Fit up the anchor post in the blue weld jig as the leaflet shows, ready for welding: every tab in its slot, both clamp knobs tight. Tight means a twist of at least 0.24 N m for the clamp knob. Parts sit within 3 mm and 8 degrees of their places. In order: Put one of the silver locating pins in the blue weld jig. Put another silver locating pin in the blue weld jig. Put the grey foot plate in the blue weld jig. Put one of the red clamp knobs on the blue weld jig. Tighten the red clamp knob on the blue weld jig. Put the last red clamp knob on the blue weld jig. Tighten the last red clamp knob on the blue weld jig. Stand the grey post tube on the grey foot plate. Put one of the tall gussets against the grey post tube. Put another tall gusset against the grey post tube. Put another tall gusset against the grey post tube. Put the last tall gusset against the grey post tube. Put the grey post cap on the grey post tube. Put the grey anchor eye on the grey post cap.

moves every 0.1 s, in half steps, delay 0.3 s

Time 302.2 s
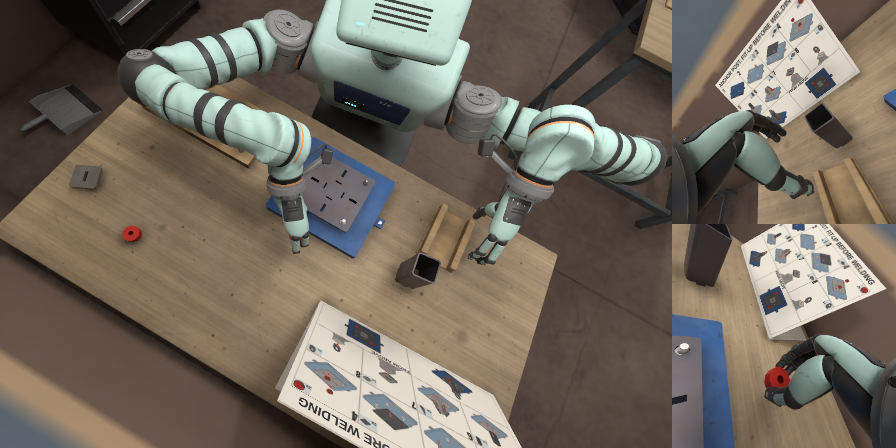C570 R504645300499600500520500402027t513520604i518558605m503560605e435614358 L583624293500600500521500598068t513501604i517421605m503420605e657607328

R560498526502484500500
R558498526502484500500
R550504522500486500500
R536518518498490498500
R520524514500494498500
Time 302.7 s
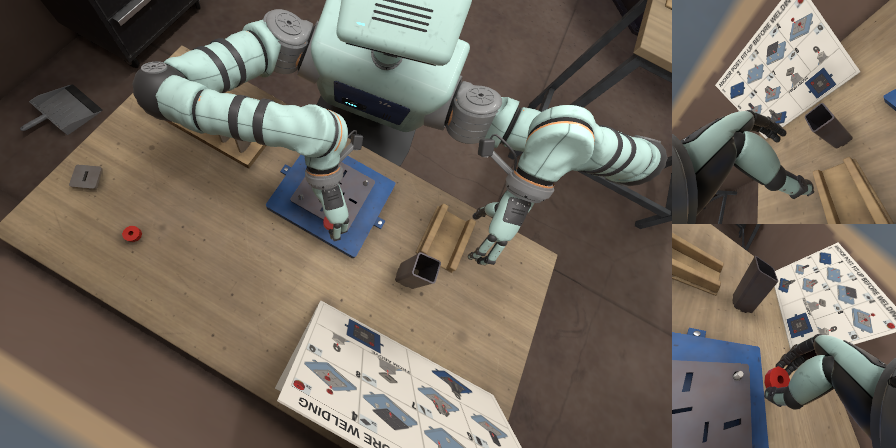C570 R522645306499600501535501406027t513520604i518558605m503560605e443613350 L583624293500600500521500598068t513501604i517421605m503420605e657607328

R508524508t503518495
R500516504e502522494
hold
R500498502
hold
